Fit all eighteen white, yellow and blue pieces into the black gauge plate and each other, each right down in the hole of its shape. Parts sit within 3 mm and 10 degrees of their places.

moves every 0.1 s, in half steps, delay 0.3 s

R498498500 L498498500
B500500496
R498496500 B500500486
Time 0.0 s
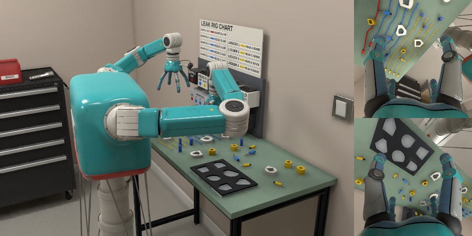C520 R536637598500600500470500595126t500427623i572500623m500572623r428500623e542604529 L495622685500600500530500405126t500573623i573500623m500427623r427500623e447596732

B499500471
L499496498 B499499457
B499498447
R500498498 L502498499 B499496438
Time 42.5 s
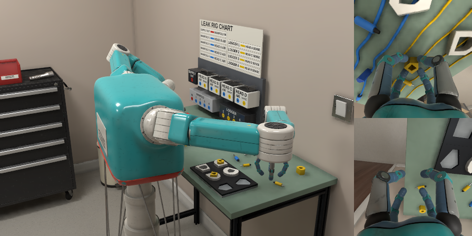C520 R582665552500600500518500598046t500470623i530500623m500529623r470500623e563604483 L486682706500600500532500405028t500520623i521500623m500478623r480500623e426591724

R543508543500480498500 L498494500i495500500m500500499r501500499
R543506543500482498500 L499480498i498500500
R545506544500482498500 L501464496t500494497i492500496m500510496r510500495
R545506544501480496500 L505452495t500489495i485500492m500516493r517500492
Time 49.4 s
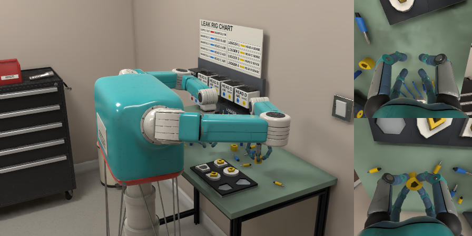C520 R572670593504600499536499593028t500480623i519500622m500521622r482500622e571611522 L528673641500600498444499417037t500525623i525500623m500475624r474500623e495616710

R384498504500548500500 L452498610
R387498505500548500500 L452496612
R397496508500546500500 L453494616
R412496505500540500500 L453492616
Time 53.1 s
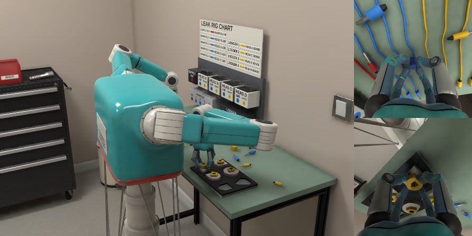C520 R524679596501600497586500550030t500479623i520500622m500522623r481500622e567623540 L492679735500600500441500419019t500515623i516500623m500483623r484500623e428592724

R498494501t500495500i507500501m500504500r494500500 Lt500494500i494500500m500505500r506500500
R500482502i508500501m500502500 Lt500500499i496500500m500500499r506500500
R500472498i506500501m500501500 L498496500t500496497i494500497m500506497r506500497
R508470483i502500501r498500501 L500486498t500490493i486500491m500516491r514500491
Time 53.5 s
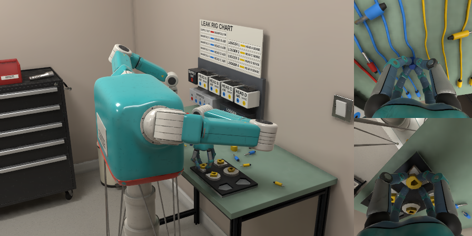C520 R524679596501600497587500550038t500475623i523500622m500526623r477500622e567623540 L492679736500600500441500419012t500511624i512500624m500486624r488500624e428592724

R518474467 L501472496t500484491i478500485m500523486r521500485
R533476442 L501452494t500484491i477500485m500524485r522500485
R545478418 L500444490500502500500i479500486m500524485r521500486
R552480406502500500500e514472378 L507450471500510500500
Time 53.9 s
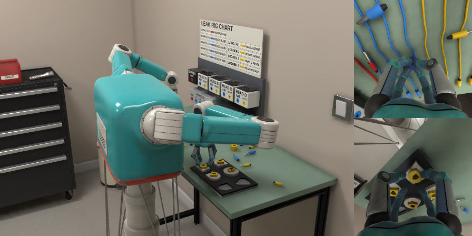C520 R526674593501600497587500550041t500473623i528500623m500527623r473500623e568620536 L492677735500600500441500419009t500509622i510500623m500487623r490500623e428591724

R555480402 L514464444500516500500
R557478401 L524480411500522500500
R558478399500500500500 L530492386500526500500
R560478399502500500500 L532496378500526500500
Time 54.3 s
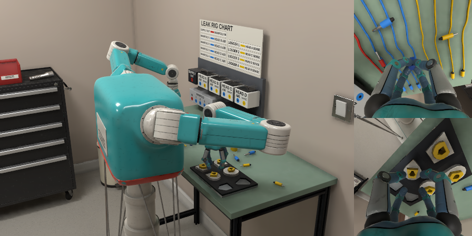C520 R537670574501600498586500550041t500472623i528500623m500527623r473500623e571615511 L494667729500600500436500423009t500509622i510500623m500487623r491500623e426587723

R559480401 L530498378500526500500e556530516
R553480408 L531498376500528500500
R546480421500500502500 L533496374498528500500
R532484446 L533498376498528500500
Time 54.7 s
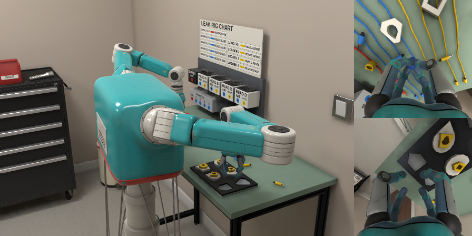C520 R549666552501600500586500550041t500472623i528500623m500527623r473500623e562606481 L500667703500600500422500437009t500509622i509500623m500487623r491500623e434592726

R516490469500500500500 L531500376500528500500
R507494487 L531498376500528500500t500486492i479499486r520499486e632548483
R501496496 L533496376498526500500i479499486r520499486
L533494376498526500500i479498486r520498486
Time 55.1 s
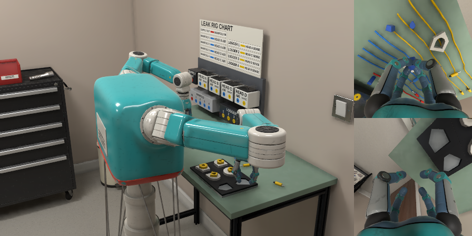C520 R556663539500600500586500550041t500472623i528500623m500527623r473500623e552600468 L507667676500600500411500455009t500509622i509500623m500487623r491500623e457604727

L533492374500528500500t500487492i479498486r520498486
L533494372500528500500i479498486m500525484r520498486
L533496372500528500500i479498486r520498487
L533496374500528500500i479498486r520498487
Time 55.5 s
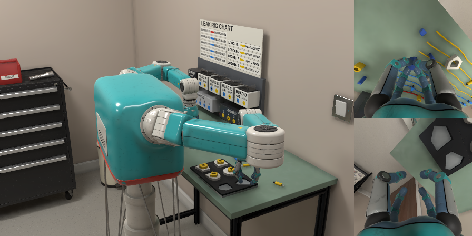C520 R557663539500600500586500550041t500472623i528500623m500527623r473500623e552600467 L514666649500600500403500474009t500508622i509500623m500487623r491500622e487612716

L533496374498528500500i479498486r520498487
L533496372498528500500i479498486r520498487
L534494370498528500500i479498486r520498487
L532494370500528500500i480497486r520497487
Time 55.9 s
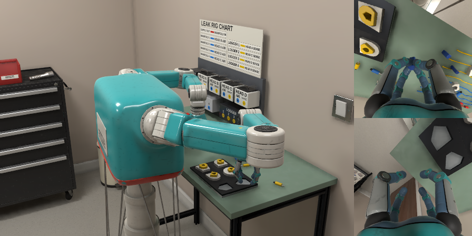C520 R557663539500600500586500550041t500472623i528500623m500527623r473500623e552600467 L521666621500600500400500495009t500508622i509500623m500487623r491500622e511616693

L529498375500528498500i480497486r520497487
L525500389499526498500i480497487r520497487
L523500407498522500500i480497487r520497487
L515502438498516500500i480497487r520497487
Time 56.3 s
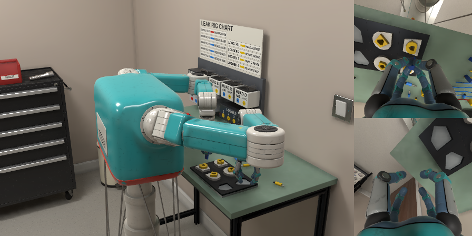C520 R557663539500600500586500550041t500472623i528500623m500527623r473500623e552600467 L528666593500600501401500516009t500508622i509500622m500487623r491500622e522615665

L508504469499510498500i480497487r520497487
L503506488i480497487r520497487
L500508498i480496487r520496487
L498506500i480496487r520496487
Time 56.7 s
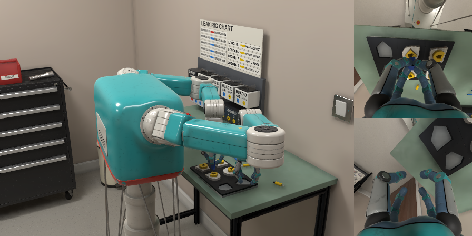C520 R557663539500600500586500550041t500472623i528500623m500527623r473500623e552600467 L532667579500600500404500528009t500508622i509500622m500486623r491500622e524614651

Li480496487m500526483r520496487
L498498501i480496487r520496487
Lt500488493i480496487r519496487
Li480496487r519496487
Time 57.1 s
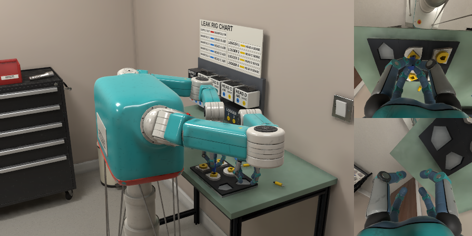C520 R557663539500600500586500550041t500472623i528500623m500527623r473500623e552600467 L532669579500600500404501529009t500508622i509500622m500486623r491500622e524615651

L500496500i480496487r519496487
Li480496487r519496487
L500500502499492498500i480496487r519496487
L497506503499486496500i480496487r519496487
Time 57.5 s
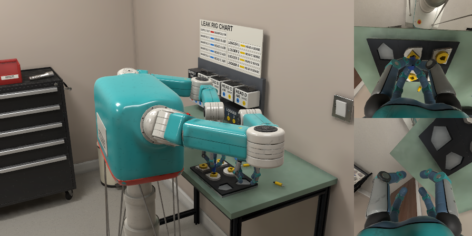C520 R557663539500600500586500550041t500472623i528500623m500527623r473500623e552600467 L532669579500600500404501529009t500508622i509500622m500487623r491500622e524615651

L497508503499490496500i480496487r519496487
L498508501i480496487m500526482r519496487
L498510500i480495487r519495487
L498508500i480495487r519495487
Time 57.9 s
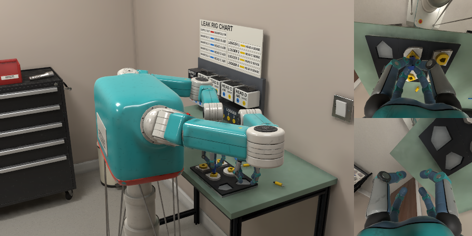C520 R557663539500600500586500550041t500472623i528500623m500527623r473500623e552600467 L532671579503600499403503522009t500508622i509500622m500487623r491500622e524616652

L498504500i480495487r519495487
Li480495487r519495487
Lt500489494i480495487r519495487
Li480495487r519495487
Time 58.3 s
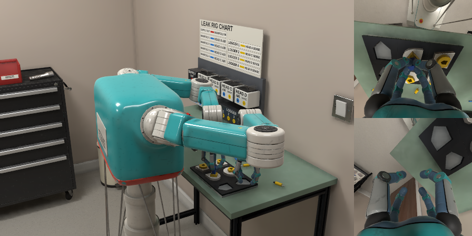C520 R557663539500600500586500550041t500472623i528500623m500527623r473500623e552600467 L532673579503600499403503522009t500508622i509500622m500486623r491500622e524617652

L500498500t500491496i485498491m500521488r515498491
L500506500t500497498i494499497m500508496r505499497
L498514500t500501500i501500500m500499500r499500500
L498514500t500502500i502500500m500498500r498500500
L500510500t500503500i503500500m500497500r497500500
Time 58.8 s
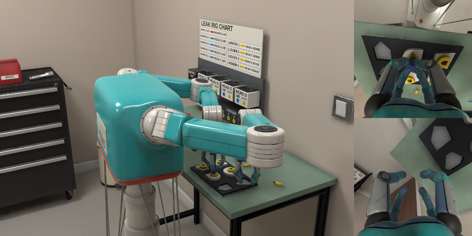C520 R557663539500600500586500550041t500472623i528500623m500527623r473500623e552600467 L532673579503600499403503522009t500509623i509500623m500486623r491500622e523617652

L500502500t500504500i504500500m500497500r496500500
L500494502t500508500i508500500m500494499r493500500
L498486500i508500500m500497499
L498480501500498500500i505500500m500499499
